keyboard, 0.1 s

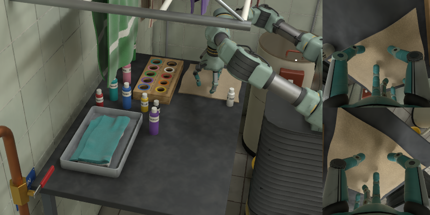R 261 994 1725, -6 100 1, 97 6 -24, 60, tips 0 -38 147, 33 19 147, -33 19 147. L 223 994 1586, -6 100 1, -97 -6 24, 60, tips 0 38 147, 33 -19 147, -33 -19 147. Base. Camera 1027, 2 57 82, 100 -3 0

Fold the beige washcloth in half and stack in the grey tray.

R> d1 f2 w1 L> d1 f1 w1 l1
